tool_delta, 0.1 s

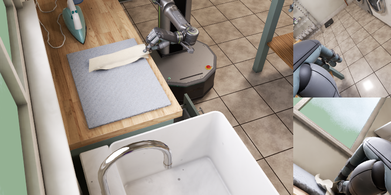R -32 967 1206, -84 45 -31, -42 -89 -18, 0, tips 11 50 147, 22 57 148, 8 53 75, -12 51 67, -26 49 61. L 706 873 1315, 0 100 0, -34 0 94, 114, tips 18 13 147, 25 -124 148, 5 -124 149, -15 -125 145, -33 -123 122. Camera 1879, -2 73 68, 100 3 0

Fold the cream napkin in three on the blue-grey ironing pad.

R502502499500500500501t507490501i497518503m500497510r500497507l501498509 L500500500500500500500
